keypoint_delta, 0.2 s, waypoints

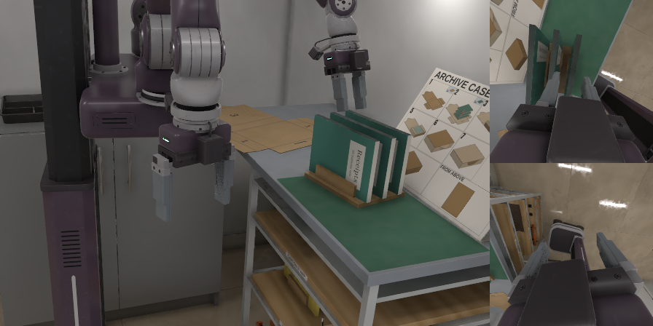R -56 369 742, 0 100 0, -78 0 -63, 94. L 260 338 1210, 18 94 -29, -85 0 -52, 44. Base. Camera 552, 2 38 93, 100 -5 0

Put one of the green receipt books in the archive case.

R500500500 L498521501500500501500500501 B500500500
